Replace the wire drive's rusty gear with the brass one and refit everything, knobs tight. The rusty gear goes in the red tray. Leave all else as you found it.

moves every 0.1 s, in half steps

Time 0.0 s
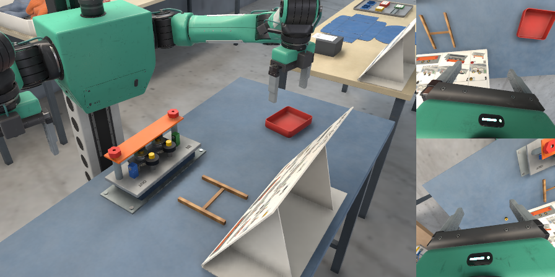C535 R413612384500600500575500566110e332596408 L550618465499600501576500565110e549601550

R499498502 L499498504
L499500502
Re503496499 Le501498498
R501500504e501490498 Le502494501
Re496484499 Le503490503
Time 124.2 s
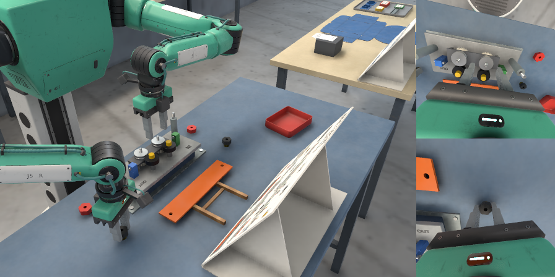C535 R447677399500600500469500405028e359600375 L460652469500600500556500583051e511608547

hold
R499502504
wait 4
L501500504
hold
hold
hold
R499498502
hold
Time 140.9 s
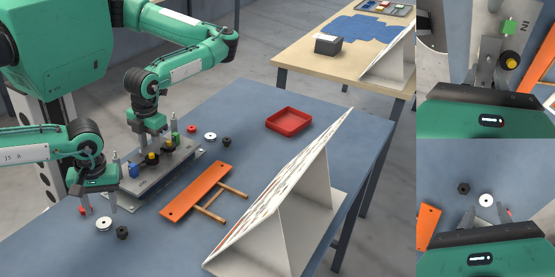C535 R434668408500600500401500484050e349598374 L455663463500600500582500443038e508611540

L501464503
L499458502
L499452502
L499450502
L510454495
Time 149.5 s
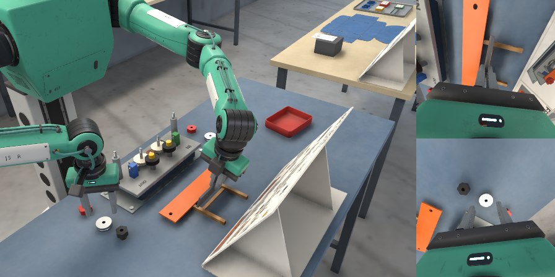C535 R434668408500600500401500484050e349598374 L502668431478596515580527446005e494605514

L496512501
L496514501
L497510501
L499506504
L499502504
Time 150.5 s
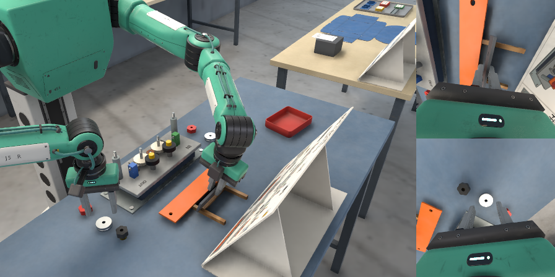C535 R434668408500600500401500484050e349598374 L501672430478596515580527446014e492607513

L509502497497500495515
L509504497496500494500
L507506498494500494510
L504510501494500494500e504500501
L502510501496500494507
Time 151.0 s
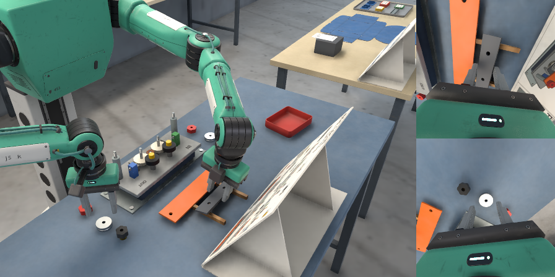C535 R434668408500600500401500484050e349598374 L503674429483598511581520445045e493607514

L502508501496500494500
L501506503496500494504
L501506504496500494500
L501502503496500494500
L502498501496500492500
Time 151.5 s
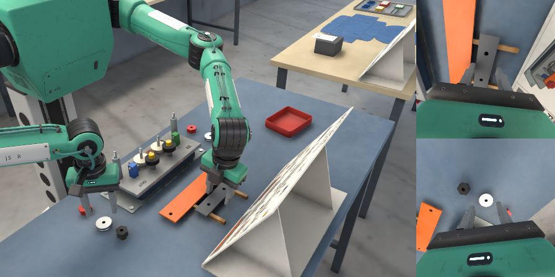C535 R434668408500600500401500484050e349598374 L504676429488599507582514444049e495607516

L502492501493500489500
L501482503490500486500
L501474503490500486500
L499474502493500489500
L501482503496500494500
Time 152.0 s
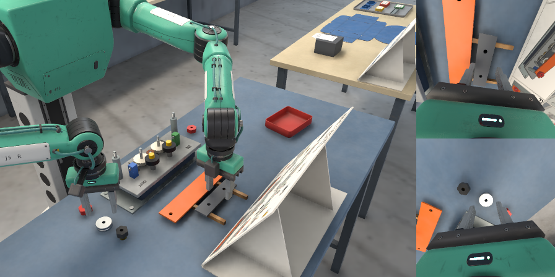C535 R434668408500600500401500484050e349598374 L504672428499600501583501444049e499604521

L499492502
hold
hold
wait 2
R508498490 L499482504
R519498475 L496464505
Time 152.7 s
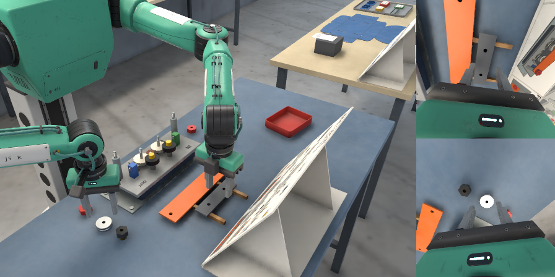C535 R435668406500600500401500484050e349598374 L504669428499600500583501444049e499603521

R537498451500506500500 L485436512e509464509
R556498428500512500500 L469416523e516454520
R568496409500520500500 L441418544e525454538
R575496401500524500482e559504507 L413436564500500500500
R577498397500526500500e568502510 L397464575
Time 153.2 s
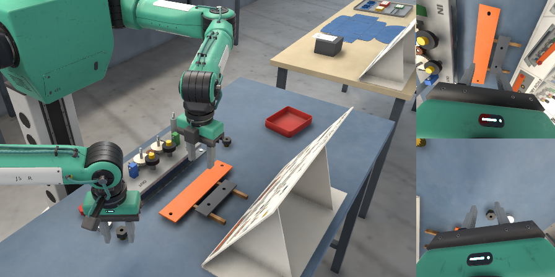C535 R452668384500600501400500499033e358599375 L490651438500600500583500444049e505593530

R579496396498526499500e575498515 L389480579500500500483
R577500395498526499500 L386498582
R579498396498526499500 L387498580
R572500404498522499500 L395500575
R561504417498516499500 L409502565
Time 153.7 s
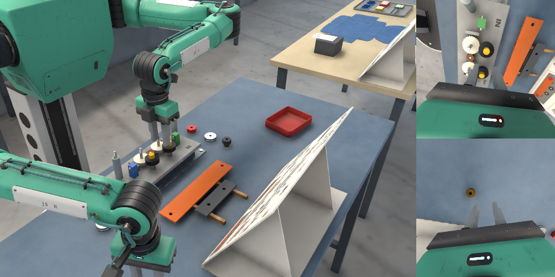C535 R472669357500600501402499520032e380600381 L462650458501600499583499444032e509591539

R539508446 L438506547
R519512475 L466508527
R507510492 L483506513
R503506497 L489504507
hold
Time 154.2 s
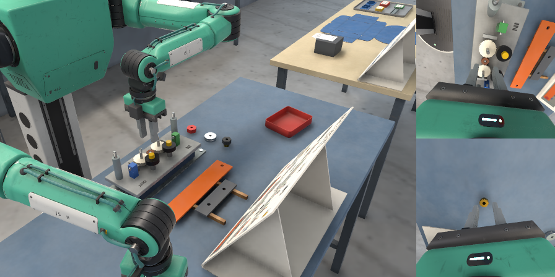C535 R476672351500600501402500522032e390603385 L455652463500600500583500444032e509593539

hold
hold
hold
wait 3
R502512501 L499512502
R503528499 L497528501
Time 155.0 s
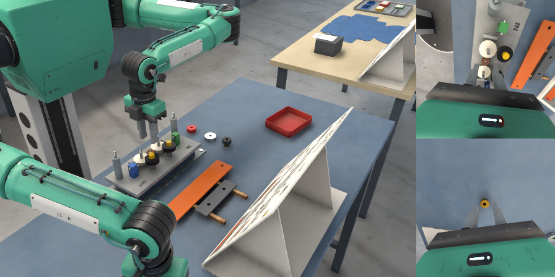C535 R477674351500600500402500522032e391603386 L455654463500600500583500444032e509594539

R502534501 L497550501
R500528500 L499560502
R499516502e516504509 L499552504
Re515498507 L499534504
R499494504 L499514504
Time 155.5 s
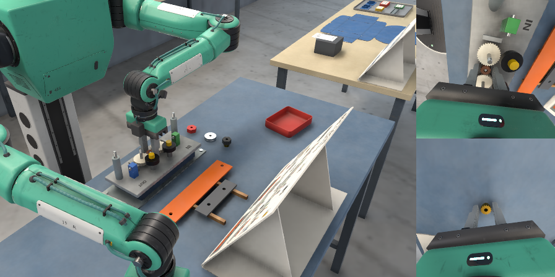C535 R477679350500600500402500522032e393605387 L455666463500600500583500444032e508601538

hold
L499498502
R499498504500502500478 L499498502500500500478
hold
R499496504
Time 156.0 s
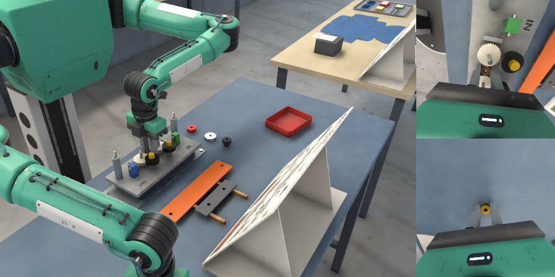C535 R477679350500600500403500523022e393606387 L455666462500600500583500444022e508601538

hold
hold
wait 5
R497480503 L499486502
R498460506 L499474502
R496428511 L499460504
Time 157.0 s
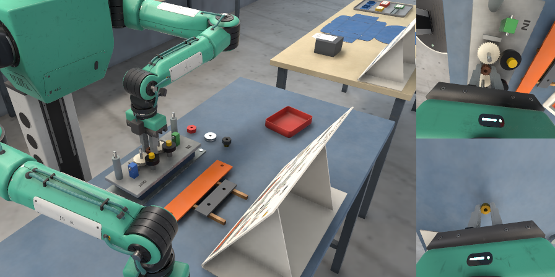C535 R477674351500600500403500523022e392604386 L455663462500600500583500444022e509600538

R495402522500502500500 L499448504
R491388546500506500500 L499428502e505458504
R487392571500510500500e466448482 L501416504e504452501
R482410597500512500500e463454484 L506424506e505460510
R480432618500514500500e470466488 L519444513e509472522
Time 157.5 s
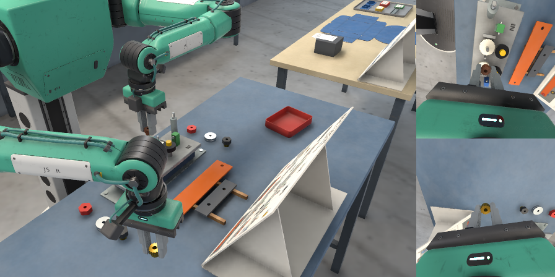C535 R474648367501600499405501530022e382591381 L456645463500600500583500444022e509590539

R475462631501514503500e473482491 L547472528500504500500e515490543
R476478635501514503500 L578488545500506500500e524496573
R477490638502514501500 L601496559500512500500
R477496640502514501500 L611498565500518500500
R475498639502512501500 L615498566500522500500
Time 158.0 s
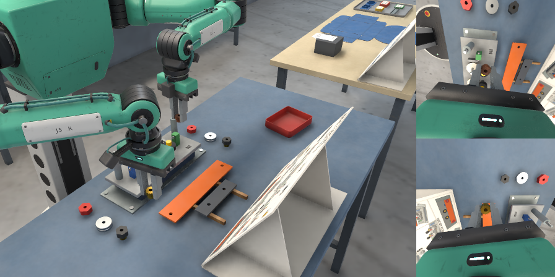C535 R467645402500600499409501542022e376589379 L480643476500600500576500435022e515589559

R475500639502512501500e523498508 L615498566500524500500
R477500640502514501500e530496510 L615498566501526498500
R477500640500514500500e543496516 L615498566501526498500
R475500639500514500500e552498521 L615500566501524498500
R475500639502512501500e559502526 L616498564501524498500
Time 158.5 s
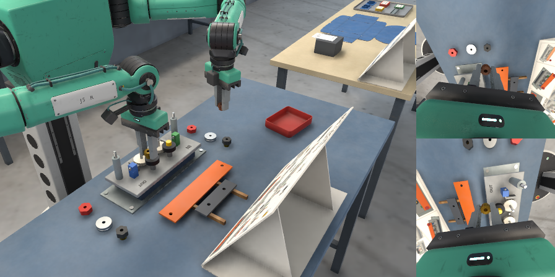C535 R460645438500600499415501553022e384587382 L510643493499600500560500420022e516590584

R477498633502510501500e562498529 L616496564501524498500
R476504623502508501500 L613498565500524500500
R482512593 L613498565500526500500
R488524561 L614498563501526498500e494496530
R492548529 L613506561501524498500e496500524
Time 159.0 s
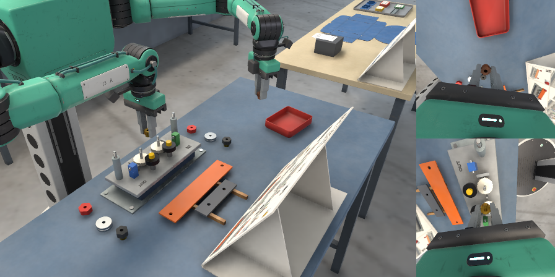C535 R456648462500600500418500557022e398588389 L541643510499600500540500408022e514590598

R495564509 L611516558501524498500e497508514
R497554501 L602542555501524498500e498516506
R498534499 L589566551501522498500
R498514499 L562582535501516498500
R496510499 L535588520501510498500
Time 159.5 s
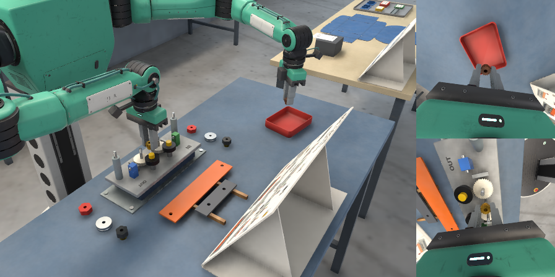C535 R456659463500600500417500556022e399594390 L564658523499600500523500403022e513595601

L513568506
L502540501499502497500
L499518497
L496508499
R497498501 L496502499
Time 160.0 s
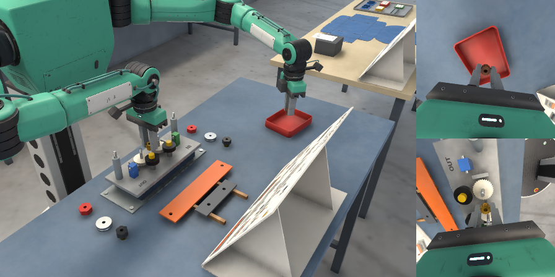C535 R456660462500600500417500556022e399595390 L566667523500600500521500402022e513600600

hold
hold
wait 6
R497500497 L495496496
R495500496
hold
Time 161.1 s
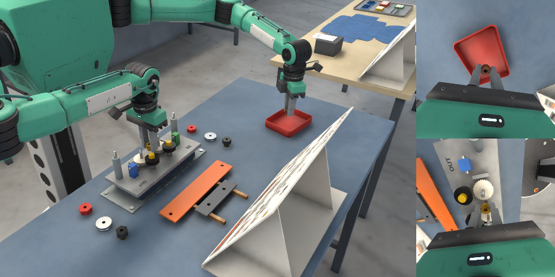C535 R456660462500600500417500556022e399595390 L565667522500600500521500402022e513600600

hold
L498498499
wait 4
R498500499 L496498501
R498504499 L496502501
R497506501 L498508499
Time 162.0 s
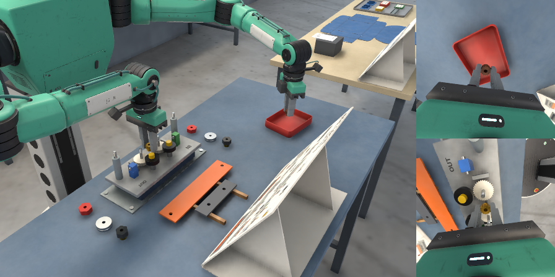C535 R456660462500600500417500556022e399595390 L565668522500600500521500402022e513600600

R497506501 L498510499
R498506499 L498508499
R496506499 L496508501
R496504499 L496508501
R496504501 L496508499e504500487
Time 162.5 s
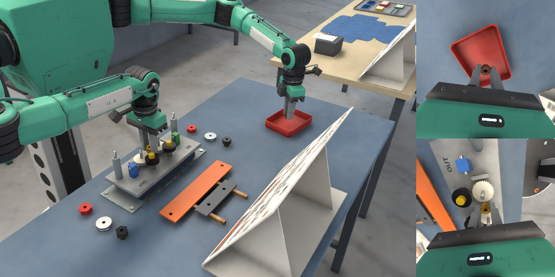C535 R456662462500600500417500556022e399596390 L565671522500600500521500402022e513601600

R498506499 L498508499
R498506499 L498508499
R498506499 L497510501
R496508499 L496510499
R496506499 L496508499
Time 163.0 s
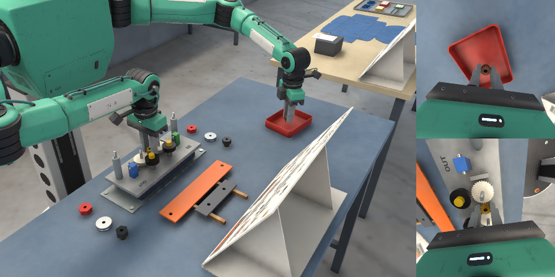C535 R456664462500600500417500556022e399598390 L565674522500600500521500402022e513602599

R496506499 L496508499
R496506499 L498508499
R499506497 L498508499
R499506497 L498508499
R496506499 L496508499
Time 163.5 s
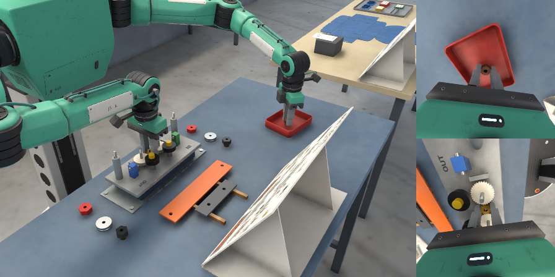C535 R456666462500600500417500556022e399599390 L565677522500600500521500402022e513603599

L498504499
L497500501
hold
hold
R499500497500500500515 L496500499502500501515
R499500497500500500510 L496500499502500501510
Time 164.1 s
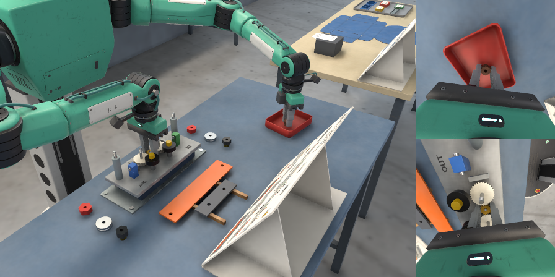C535 R456667462500600500417500556030e399599390 L565678522500600500521500402025e513604598

hold
L497496501
hold
hold
R496496501 L498496499
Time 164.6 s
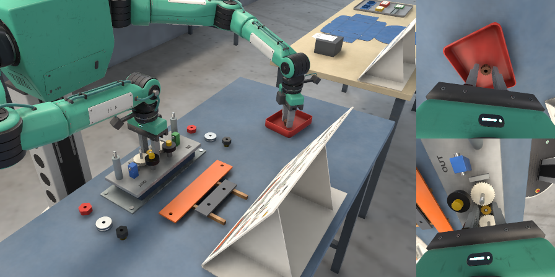C535 R456667462500600500417500556032e399599390 L565678522499600500521500402032e513604598

R496486499 L498486499
R498470499 L498472499
R497442501 L496456499
R496416501500500500514 L492444497500500500518
R501418496 L473452493500502500500
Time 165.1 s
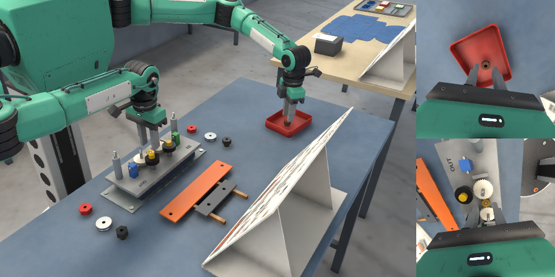C535 R456656462500600500418500557042e398594389 L565670522499600500521500402033e513601599

R509438491e500462500 L446470484500504500500e499486508
R535464472 L418488475500510500500e499488510
R565482450 L394496469500516500500
R589494435 L381498465500520500500
R601498426 L377498463500522500500
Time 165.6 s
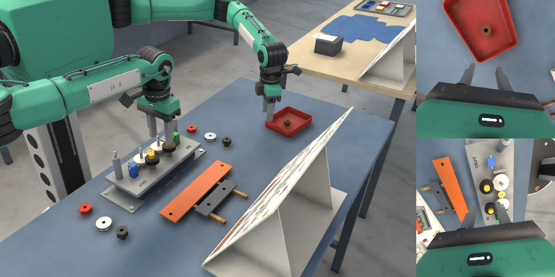C535 R469647453500600500417499556046e400589391 L543667516500600500511500401050e512599604

R606506422e536506525 L375498465500522500500
R609514420e544510532 L373500464500524500500
R603534425e547520535 L374500462499524502500
R592560432e546534539 L375500463499522502500
R568584447e542550537 L389506467499518502500
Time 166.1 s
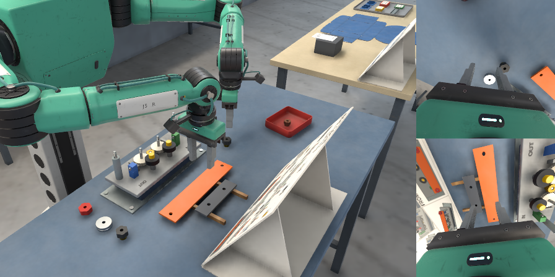C535 R497654434499600501417499556046e411592399 L511667506500600500490500400050e513600599

R541598465e528554528 L408514473502514501500
R518580483 L440520484
R506552494 L471522492
R500522500 L491514497
R497514501 L494510500
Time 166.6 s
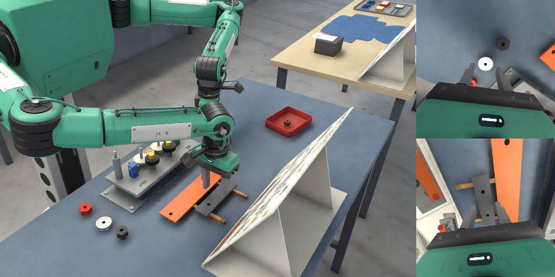C535 R503671429500600500417500556046e414601403 L498672503500600501484501401050e514603593

hold
L498500499
hold
hold
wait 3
R503512503
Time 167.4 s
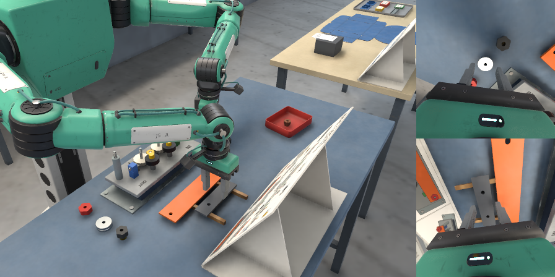C535 R503672429500600500417501556046e414602403 L498672503500600501484500401050e514603593

R506526506
R504532506
R501526503500500500500
R497516501
hold
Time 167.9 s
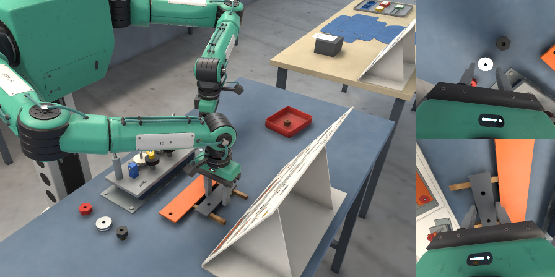C535 R504678430500600500418500557046e416606405 L498672503500600501484501401050e514603593

R496498499500500500500
R496498499500500500480
hold
hold
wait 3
R498484499
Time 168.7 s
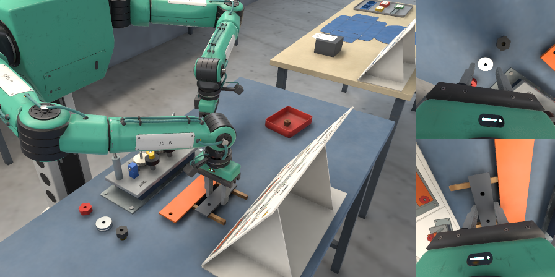C535 R504678430500600500418500557038e416606405 L498672503500600501484500401050e514603593

R497466501
R495434503e501466496
R487410506e497452491
R468396521e484446478
R443402538e472452470 Le501504496
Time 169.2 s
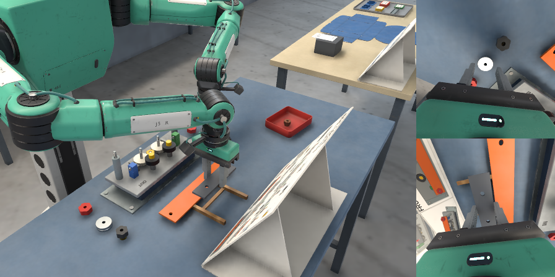C535 R502661432501600500418501557038e414596401 L498672503500600500484500401050e514603593

R419422553e461464464
R403444563e457474465
R392474570e461488470
R391488573e465496473
R391498575e471498480
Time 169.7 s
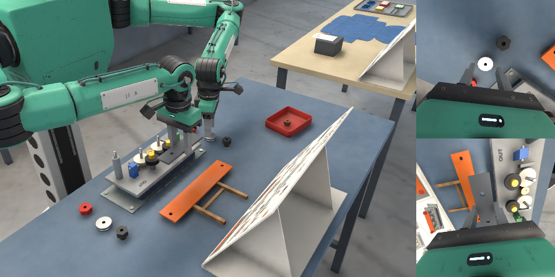C535 R477649448500600500418501557038e403590392 L497672503500600501484501401050e514603593

R393498574
R405508563
R427510549500500500500
R454518529
R480518515
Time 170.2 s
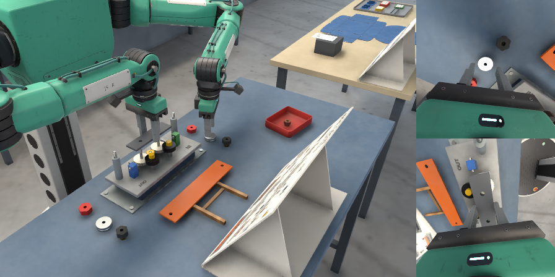C535 R456651462500600499418501557038e399591390 L498672503500600501484500401050e514603593

R494514504
R495508503
hold
hold
hold
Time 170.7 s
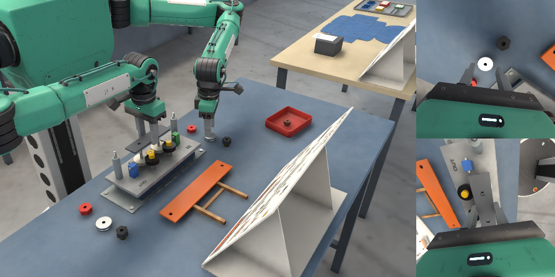C535 R456653463500600500418500557038e399592390 L498672502500600501484501401050e514603593

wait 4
R498500499
R498504499
R498508499
R498510499
R498510499
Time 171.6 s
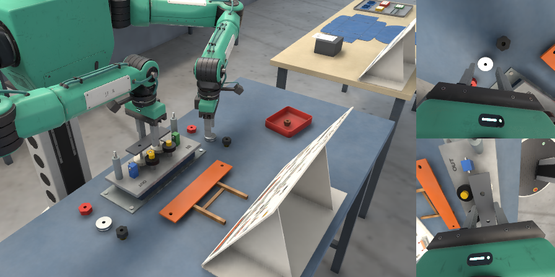C535 R456655462500600500418500557038e399593390 L498672502500600501484501401050e514603593

R497510501
R497510501
R497510501
R498508499
R498508499
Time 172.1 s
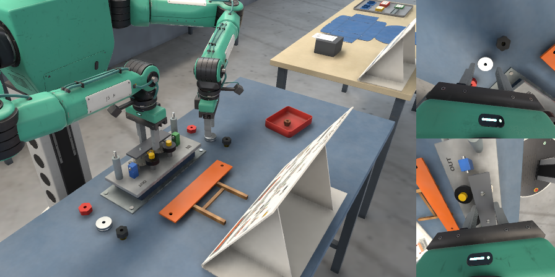C535 R456658463500600500418500557038e399595390 L498672502500600501484501401050e514603593

R498510499
R497510501
R497512501
R497518501
R497520501499498502500
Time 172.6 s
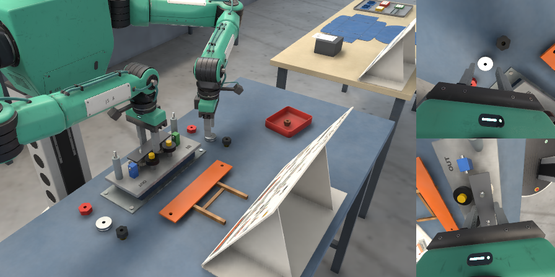C535 R456661462501600500418500557038e399597390 L497672502500600501484501401050e514603593

R498518499
R498508499
R497510501
R497512501
Re498500499
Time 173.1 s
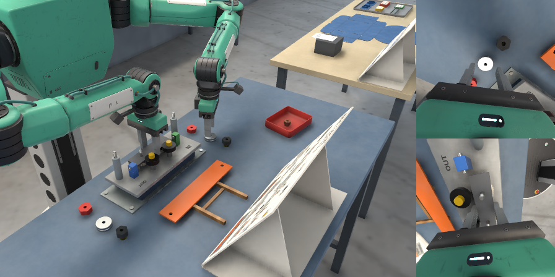C535 R456664463499600499417500556038e400598390 L498672503500600501484500401050e514603593

hold
hold
hold
R498498499500500500500
hold
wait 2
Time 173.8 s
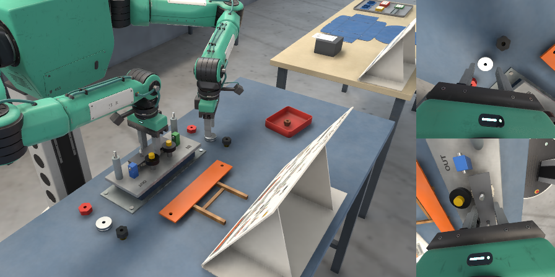C535 R456664463499600499417500556038e400597390 L498672502500600501484501401050e514603593

R497498501500500500514 L500514500
R497498501500500500511 L500530500
L500536500
L500530500498502499500
L497518501
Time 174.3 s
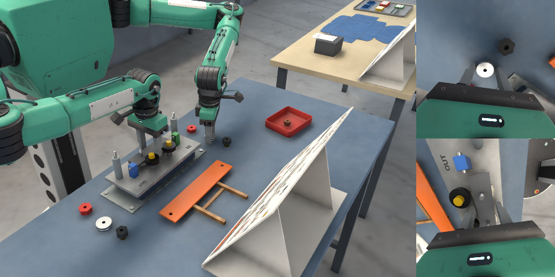C535 R456664463499600499417500556049e400597391 L498680502500600500483500401050e514606593

L497504501
hold
L498496499500500500477
L498498499
hold
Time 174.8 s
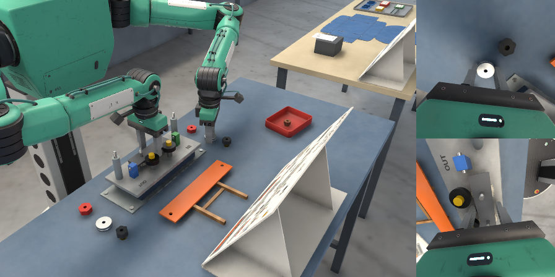C535 R456664463499600499417500556049e400597391 L498680502500600500483500401039e514607593

hold
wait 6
R498484499501502498500 L497486501
R496466499 L498466499
R496432499503500499500 L495432496500504500500
R494408498502498501504 L487404494500510500500
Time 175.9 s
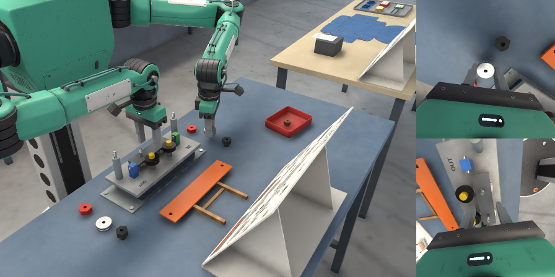C535 R456655462500600500417500556049e399594390 L498671502500600500481500402039e514604593

R491408484500496500500 L480382485500516500500e508444484
R481428462500494500500 L466378474500522500500
R468458426500482500497e432476465 L446388454500526500500
R455484394500468500500 L425410439503526499500
R444498376500458500500 L410442423503524499500
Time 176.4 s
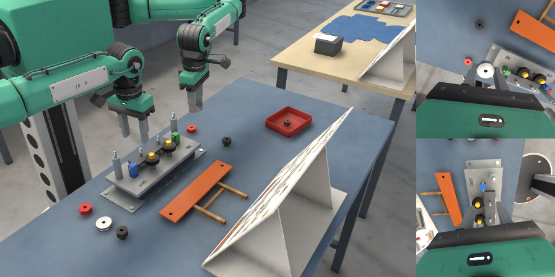C535 R449642445500600500409500541050e384586382 L485643491500600500461500408039e516591582

R442504371499456502500 L401472417500524500500
R445516374497454501500e382512469 L398492415499524502500e489494374
R449532382498454499500e389516478 L402506421499524502500e480496377
R454560396500454500500e408528486 L423528439500518500500e480514403
R463588416499456502500e433538492 L450546460498510499500e485530436
